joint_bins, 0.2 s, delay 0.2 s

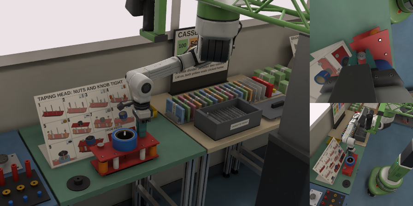R joints 39 67 -115 122 -123 83 11, 579 136 100, 0 0 -100, -98 20 0, 26. Torso joints 563. Base. Camera -572 830 931, 74 -49 -46, -54 -84 4

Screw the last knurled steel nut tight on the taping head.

140 109 136 129 117 146 201 0 128 128 128 128
